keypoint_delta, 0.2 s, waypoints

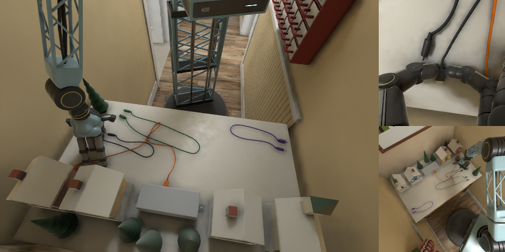R -357 670 354, 0 100 -5, 12 -5 -99, 11, tips 0 -19 158, 30 112 167, 0 16 159, -30 113 167. Base. Camera 676, 2 84 54, 100 -2 0

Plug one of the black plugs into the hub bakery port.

R500498501502500489500501510t500510494i500494504m500484491r500496503 B500500500
